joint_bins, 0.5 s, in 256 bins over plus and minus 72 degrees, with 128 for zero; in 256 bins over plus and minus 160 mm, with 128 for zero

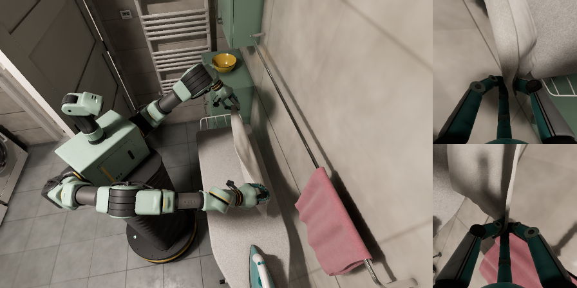R joints 117 -14 -139 58 0 18 140, 661 239 1181, 42 70 -58, 42 42 81, 0, tips 0 -6 148, 0 9 146, -9 4 148. L joints 136 14 93 124 68 89 50, 309 586 1182, 61 18 -77, -57 -58 -58, 0, tips 0 8 147, 5 -7 147, -6 -6 148. Torso joints 440. Camera 746 -144 2005, -38 47 -80, 81 58 -4

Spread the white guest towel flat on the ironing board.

112 127 136 112 125 125 117 70 128 128 128 128 128 128 128 128 128 121 132 135 123 139 129 125 72 128 128 128 128 128 128 128 128 128 128
